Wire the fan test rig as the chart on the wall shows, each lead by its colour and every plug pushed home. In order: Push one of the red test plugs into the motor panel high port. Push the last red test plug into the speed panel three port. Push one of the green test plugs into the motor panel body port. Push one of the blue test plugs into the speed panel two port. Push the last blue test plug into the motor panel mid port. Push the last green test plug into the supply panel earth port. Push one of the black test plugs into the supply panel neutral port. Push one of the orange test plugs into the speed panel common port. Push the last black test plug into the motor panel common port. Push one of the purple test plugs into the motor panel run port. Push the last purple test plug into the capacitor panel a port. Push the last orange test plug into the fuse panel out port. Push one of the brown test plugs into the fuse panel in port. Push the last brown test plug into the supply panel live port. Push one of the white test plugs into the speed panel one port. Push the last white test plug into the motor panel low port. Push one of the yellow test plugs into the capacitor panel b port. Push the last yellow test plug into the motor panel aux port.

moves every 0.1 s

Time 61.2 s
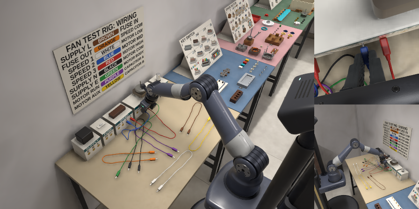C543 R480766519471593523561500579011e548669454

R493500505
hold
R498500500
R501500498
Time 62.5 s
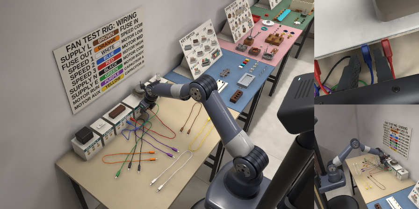C543 R479766519470592524562500579026e547669453

R503487493500499500500
R503476484499497500500
R498474467499487500500
R491480450500476499500
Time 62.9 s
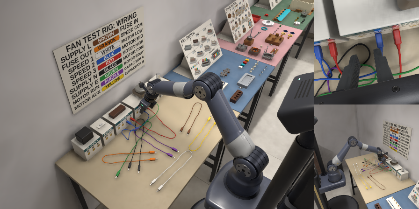C543 R478757509467593519550500587026e550662448

R485489441500469499500
R482497439499466499500
R482502438499466498500
R481503436499465498500
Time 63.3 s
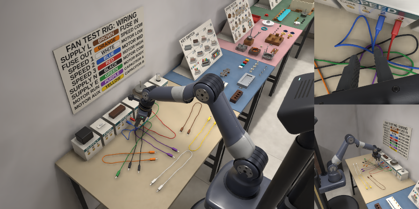C543 R470756482465594501502499600026e550657439

R481502437499465499500
R482501437500465499500
R482500435500465499500
R483500436500465499500
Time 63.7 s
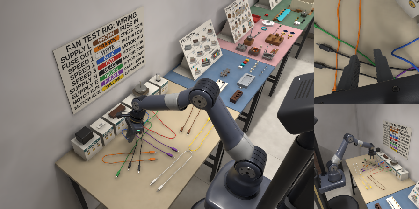C543 R462757454471594484452500588026e544657431

R482501436500465499500
R481502437501465499500
R483506442501467499500
R486512448500470499500
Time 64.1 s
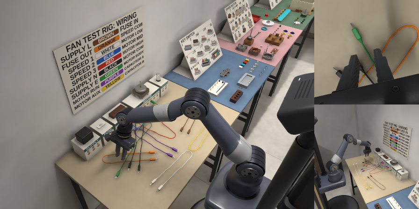C543 R454759428484595474415500552026e536662423

R490518463500477500500
R495520480500487501500
R499513492500495500500
hold
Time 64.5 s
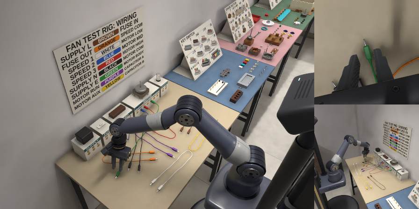C543 R452766419489595472407500536026e529667419

hold
hold
hold
hold
R502499502
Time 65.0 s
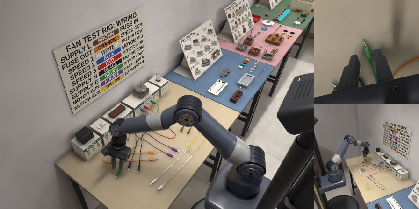C543 R452766420489595472407500536026e529667419

hold
hold
hold
R501509499500499501500
R501520499
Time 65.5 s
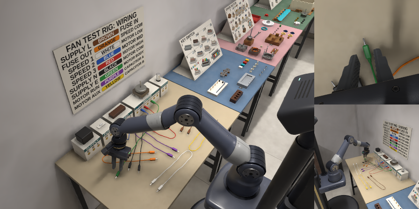C543 R452767420489595471407500536026e529668419

R501523500500499500500
R501518500
R502510500
hold
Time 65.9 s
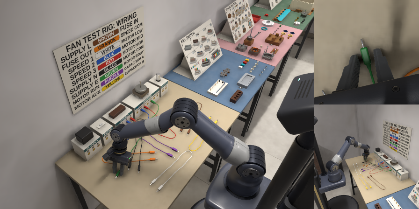C543 R452776420489595471406500535026e526672420

hold
R501499501
R501499501500500500474
hold
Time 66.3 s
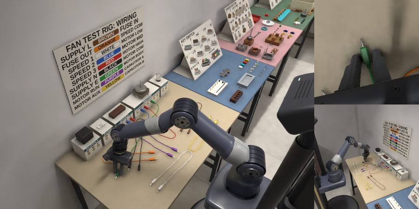C543 R452776420489595471406500535017e526672420

hold
hold
R501497500
R499487500
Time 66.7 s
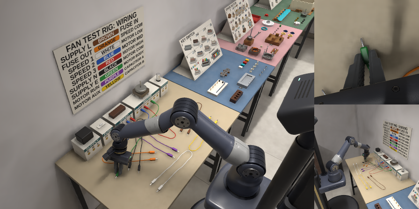C543 R452775420489595471406500535011e526672420

R497475500
R494470502
R492473504
R495485503
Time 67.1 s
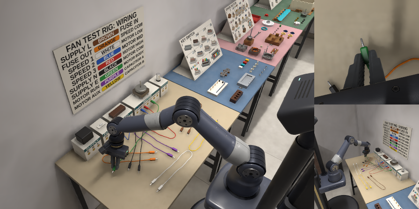C543 R449764421489595471406500535011e528669420

hold
R501499500
hold
hold
R496495502500509500500
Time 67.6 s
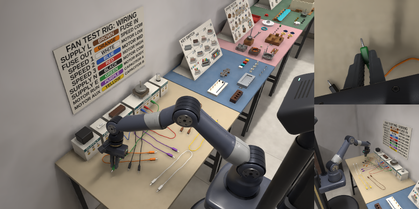C543 R448764421489595472407500537011e528669420

R491491504500520500500
R486489506500532501500
R481489508500541501500
R479489510500545500500
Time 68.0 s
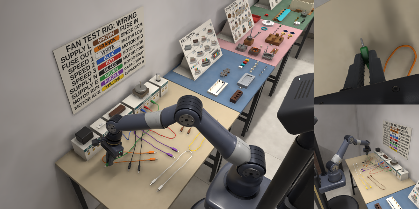C543 R441759424476595481437500578011e529667419

R479489511500546500500
R479493511500547501500
R479498511500546501500
R480504513500547501500
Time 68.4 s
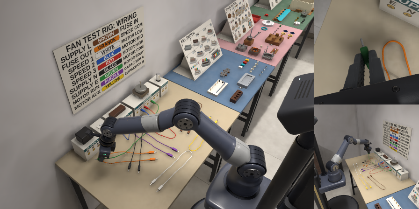C543 R432757428469595498492500600011e527669416

R483507513500546501500
R486510513500543501500
R487512512500539500500
R488513512500525500500
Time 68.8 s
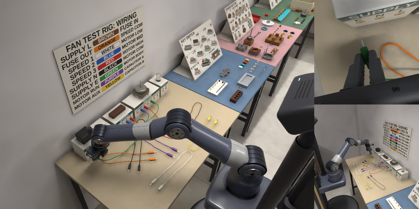C543 R424763434475595518558500582011e520679413

R489513511500510501500
R494507506
R498502502
R501499500500500500500
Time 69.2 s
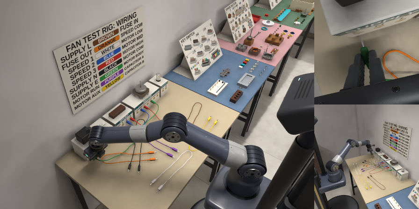C543 R422766437475595519561500579011e517685414

hold
hold
R499498501
R497497503
R496498504
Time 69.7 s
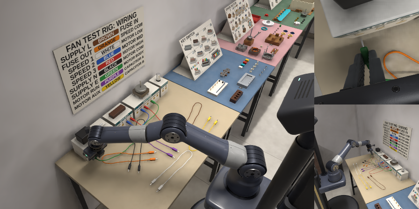C543 R421766437475595519561500579011e516686414

R496499505
R495500505
R494499506
R493499507
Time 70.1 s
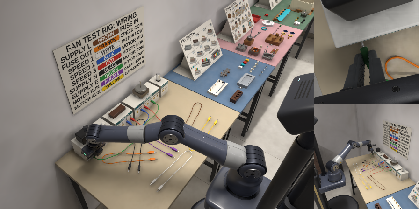C543 R418766439476595519561500579011e514690415

R493499507
R494499506
hold
R500499501
